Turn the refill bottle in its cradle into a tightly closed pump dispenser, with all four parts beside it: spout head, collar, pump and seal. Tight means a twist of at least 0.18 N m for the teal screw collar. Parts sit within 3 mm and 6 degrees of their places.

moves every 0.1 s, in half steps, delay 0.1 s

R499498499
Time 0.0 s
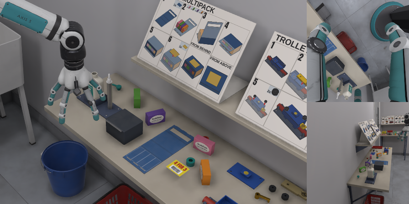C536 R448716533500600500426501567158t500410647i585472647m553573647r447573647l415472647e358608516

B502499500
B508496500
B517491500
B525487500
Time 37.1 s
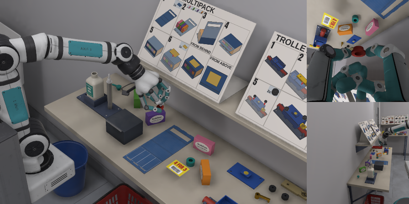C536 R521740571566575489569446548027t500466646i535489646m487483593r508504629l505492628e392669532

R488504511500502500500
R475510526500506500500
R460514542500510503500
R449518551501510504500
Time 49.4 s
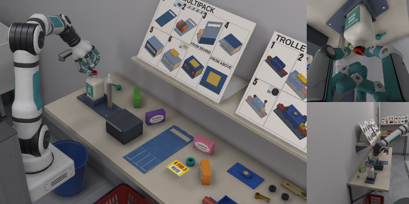C536 R447760662554584505561457566029t500463650i533489647m487483593r508504629l505492628e405672563

Rt500503500
Rt500503500
Rt500503500i498500500
Rt500504499
Rt500504499i498500500
Rt500504499i498501500
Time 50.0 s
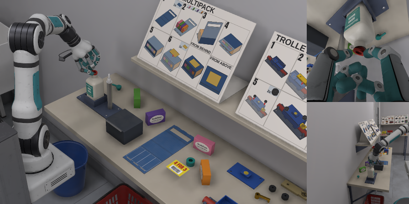C536 R447760662554584505561457566024t500470649i530490647m487483593r508504629l505492628e405672563

Rt500503499
Rt500503499
Rt500503500i498501500
hold
Rt500503500
Rt500504499i498500500
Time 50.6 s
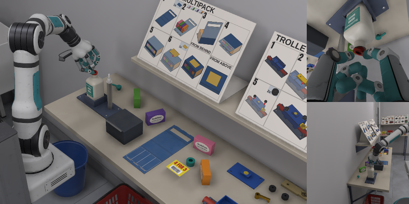C536 R447760662554584505561457566021t500475648i528491647m487483593r508504629l505492628e405672563

Rt500504499
Rt500505498i498500500
Rt500505498i498501500
Rt500504498i497501500r499493496l503506496
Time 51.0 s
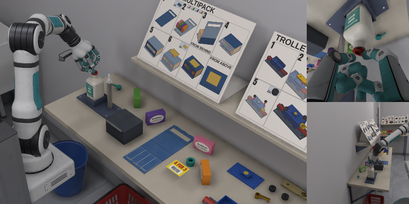C536 R447760662554584505561457566017t500481646i526491647m487483593r508504629l505492628e405672563

R500496497t500504498i497501500
R500494497t500503498i497501500
R501492499i497501500r499493496l503506496
Rt500501499i497501500
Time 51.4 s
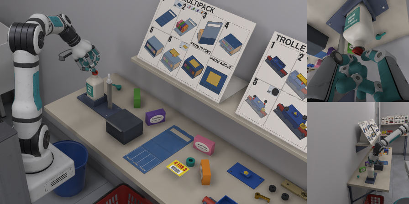C536 R447759662554584505561457566014t500485644i523493647m487483593r508503629l505492628e404672563

R502494496t500501499i497501500
Ri496501500
hold
hold
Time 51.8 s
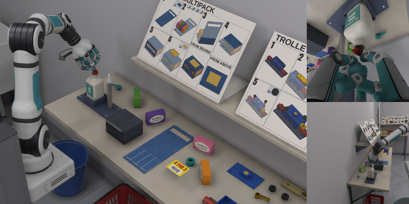C536 R447759662554584505561457566013t500486643i519494647m487483593r508503629l506492628e405672563

hold
hold
R499498499
R497498500
